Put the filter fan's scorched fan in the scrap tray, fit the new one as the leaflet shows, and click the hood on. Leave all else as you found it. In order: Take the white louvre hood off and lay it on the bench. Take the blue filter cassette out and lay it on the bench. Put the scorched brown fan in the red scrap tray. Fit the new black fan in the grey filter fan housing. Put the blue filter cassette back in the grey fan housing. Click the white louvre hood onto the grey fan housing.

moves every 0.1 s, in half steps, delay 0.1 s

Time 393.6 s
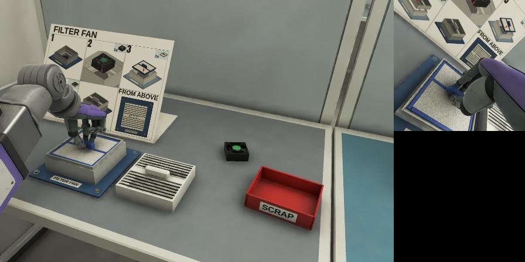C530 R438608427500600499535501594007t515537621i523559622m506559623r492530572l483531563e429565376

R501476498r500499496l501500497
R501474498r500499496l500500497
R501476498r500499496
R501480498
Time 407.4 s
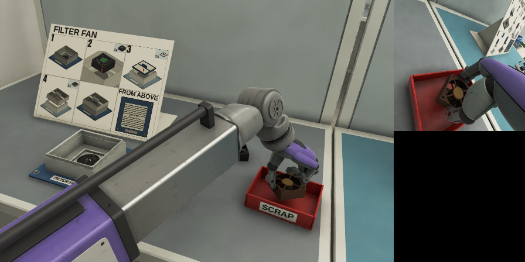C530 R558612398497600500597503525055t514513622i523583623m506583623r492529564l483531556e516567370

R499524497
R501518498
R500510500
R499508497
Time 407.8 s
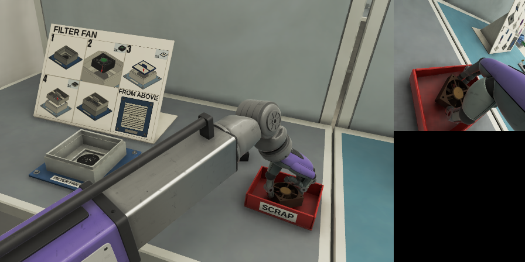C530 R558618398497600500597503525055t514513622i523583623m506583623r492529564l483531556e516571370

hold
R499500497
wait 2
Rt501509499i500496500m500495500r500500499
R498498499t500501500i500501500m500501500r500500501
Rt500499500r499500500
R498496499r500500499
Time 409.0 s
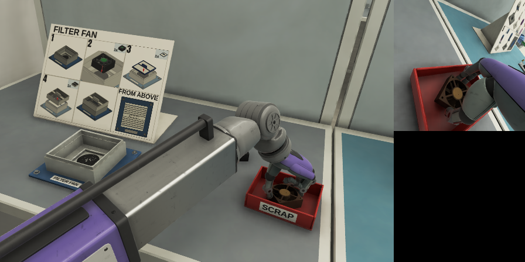C530 R558618398497600500597503525060t514510622i524586623m506586623r492529565l483531556e516572370

R495444507500498500500r499502509
R492442514500496500500t501497500l499501509
R487456525500486500500r499502508
R484478532500478500500l500501507
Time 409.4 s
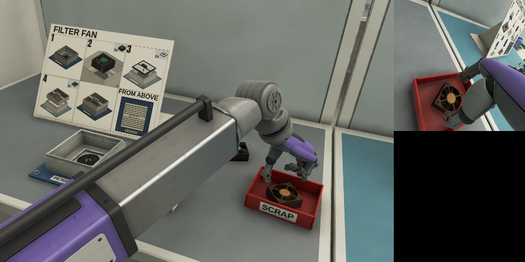C530 R557607400497600500596503527072t515504622i524591623m506591623r491530573l482531564e515564371

R481492539502470501500r500501503l500501505
R478498545502464501500l500501504
R477498547501462498500r500500501
R478498545501462498500
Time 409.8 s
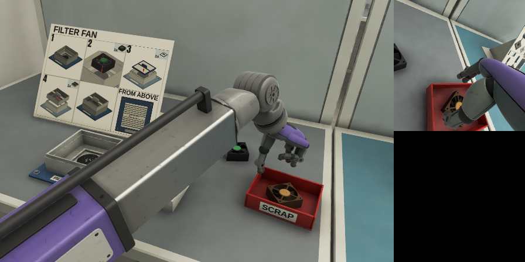C530 R552606410497600499586503551072t515504622i524591623m506591623r491532578l482532570e514561375

R481498539503462499500
R482500536502462501500
R481500533502462501500
R481498533502462501500
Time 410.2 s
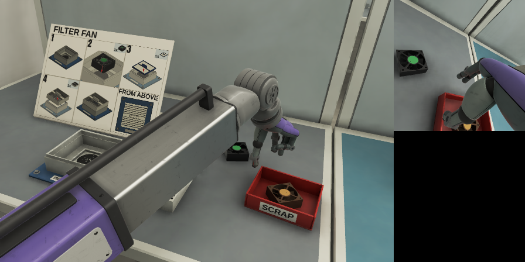C530 R549606417498600499572502569072t515504622i524591623m506591623r491531578l482533570e515561377

R481496533503462499500
R483496534503462499500
R481498533502462501500
R480498535502462501500
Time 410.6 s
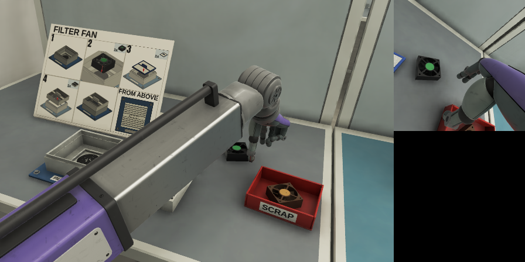C530 R545606424499600499552501586072t515504622i524591623m506591623r491531578l482533570e517561380

R480498535500462500500
R482496536500462500500
R481496539502462501500
R479496543502462501500
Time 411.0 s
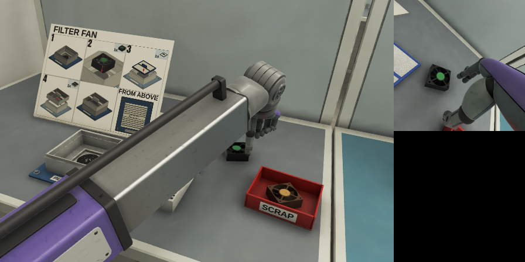C530 R541606432499600499524501597072t515504622i524591623m506591623r491531578l482533570e522561387

R475500546503462499500
R475502548501464498500
R478504541500470500500
R485506530502480501500
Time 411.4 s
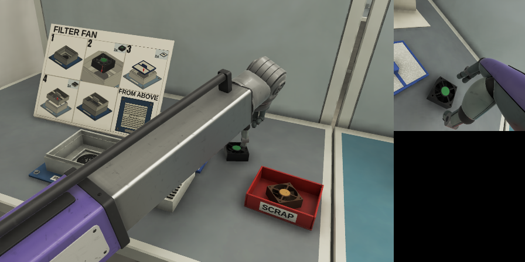C530 R537606441501600499502501600072t515504622i524591623m506591623r491531578l482533570e524561394

R493514516502490501500
R496520509
R497516503
R498506499500500500500
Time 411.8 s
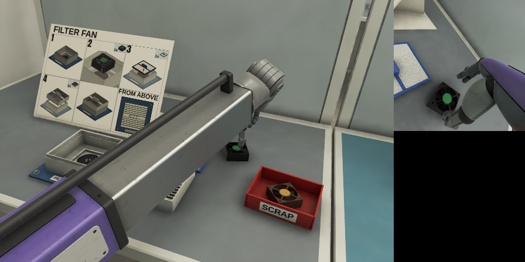C530 R536610445500600499495501600072t515504622i524591623m506591623r491531578l482533570e525564398

hold
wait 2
R499506497
R500516496
R501522494
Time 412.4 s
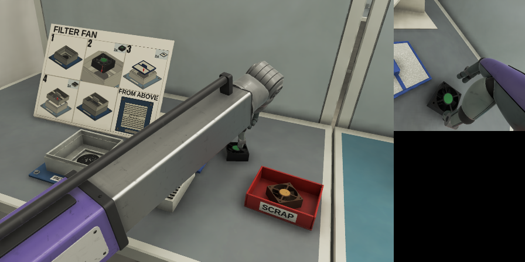C530 R536611445500600499495501600072t515504622i524591623m506591623r491531578l482533570e525565399

R501522494
R500522496
R501524498
R501522498
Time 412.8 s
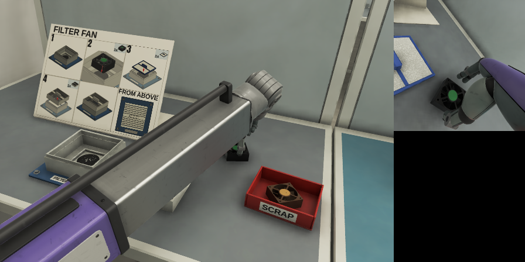C530 R536616444500600499495501600072t515504622i524591623m506591623r491531578l482533570e525571398

R499520497
R499510497
hold
hold
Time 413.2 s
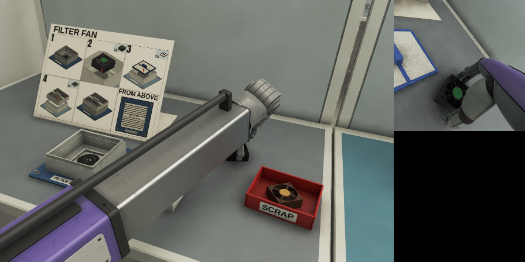C530 R536620444500600499495501600072t515504622i524591623m506591623r491531578l482533570e525573398

hold
R499498497t500504500i500496500m500496500
Rt500505500i500495500m500495500
Ri500494500m500495500
R499498497t500503500i500493500m500495500
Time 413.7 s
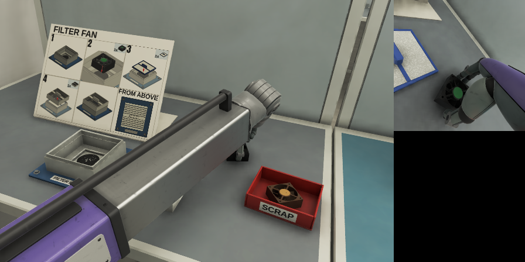C530 R536620444500600499495501600064t515508622i524586623m506587623r491531578l482533570e525573398

Rt500502500i500492500m500495500
Rt500502500i500492500m500495500
Rt500498500i500499500m500495500
Rm500495500
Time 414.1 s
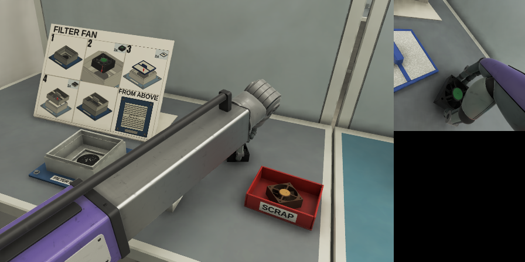C530 R536620444500600499495501600058t515508622i524580623m506582623r491531578l482533570e524573398

Rm500495500
Rt500514499i499492500m500495499r500500498l501500500
Rt501528495i499486499m500490497r500499496l501499497
Rt502538491i499481498m500485496l501499496
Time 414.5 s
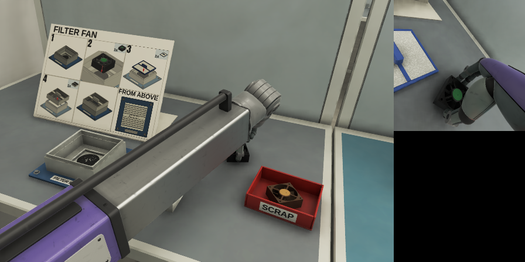C530 R536620444500600499495501600056t515508622i523579623m506579623r491531578l482532570e524573398

R498496499t502535492m500483496r500499496l502499496
R499492497t502535491i498479497m500481495r500499496l502499496
R499484497r500499496l501500496
R500476496r500499496l501499496
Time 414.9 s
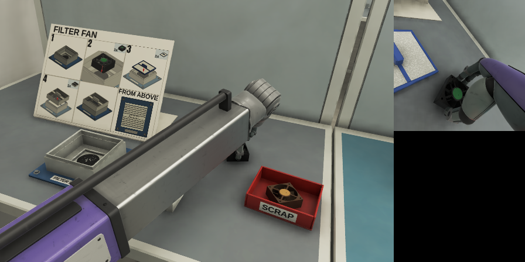C530 R536619444500600499495501600054t515511623i524580623m507580623r492530574l484531564e524573398

R499472497m499481495r500499496l501499496
R501472498r500499496l500500496
R500476500
R500480500t503535490r500499496
